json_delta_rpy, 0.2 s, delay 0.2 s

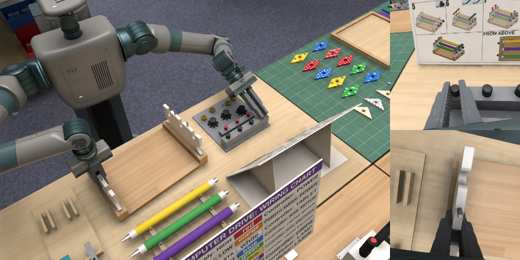R 521 -126 941, 0 0 -100, -16 99 0, 12. L 536 534 919, 79 21 -57, 26 -97 0, 16. Base. Camera 1225 -96 1902, -59 28 -76, 49 87 -6

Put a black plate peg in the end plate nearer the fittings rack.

{"right": {"grip": 0.00}, "left": {"position": {"x": -0.5, "y": -0.8, "z": 19.8}, "grip": 0.00}}
